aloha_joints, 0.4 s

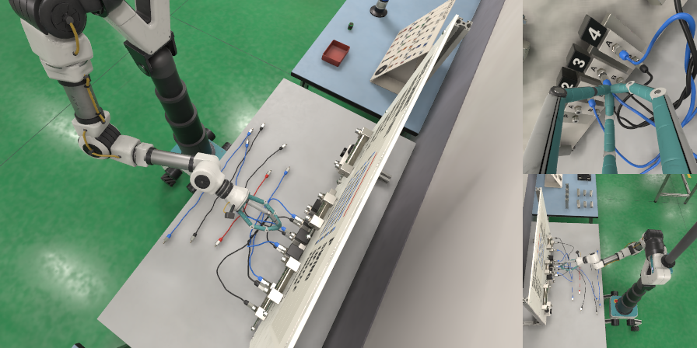R joints -1 21 -26 97 -20 -28 -138, 650 -191 137, 90 12 -42, -42 -8 -91, 0, tips 0 -4 197, 5 3 198, -6 3 197. Torso joints 528. Base. Camera 709 -396 1038, -22 33 -92, 81 59 2
[-0.013, 0.370, -0.456, 1.685, -0.354, -0.493, -2.405, 0.00, 0.000, -0.004, 0.197, 0.005, 0.003, 0.198, -0.006, 0.003, 0.197, 0.528, 0.000, 0.000, 0.000]

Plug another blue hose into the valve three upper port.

[0.009, 0.365, -0.460, 1.664, -0.351, -0.492, -2.405, 0.10, 0.000, 0.010, 0.191, -0.015, -0.009, 0.188, 0.014, -0.009, 0.187, 0.528, 0.000, 0.000, 0.000]
